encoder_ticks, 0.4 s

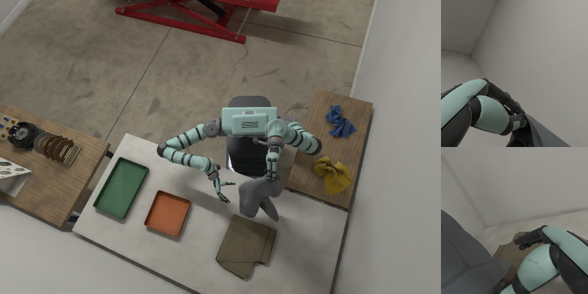R joints 85 85 -40 136 -135 58 -61, 524 -97 240, 23 89 -39, 95 -29 -10, 81, tips 13 -10 103, 18 89 104, 3 89 105. L joints 150 49 -49 76 68 -96 75, 542 74 672, 90 -7 -42, -42 3 -91, 0, tips 14 -34 105, 17 -44 105, 3 -38 106. Torso joints 104. Base. Camera 770 -8 1580, -35 -11 -93, -5 99 -10
3015,3019,1596,3595,507,2709,1353,81,13,-10,103,18,89,104,3,89,105,3755,2606,1495,2910,2824,953,2905,0,14,-34,105,17,-44,105,3,-38,106,104,0,0,2048

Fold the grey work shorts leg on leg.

3090,3006,1600,3545,686,2801,1294,81,13,-11,103,18,88,105,3,89,105,3756,2606,1495,2910,2824,953,2905,0,18,-68,84,16,-24,94,5,-27,99,104,0,0,2048
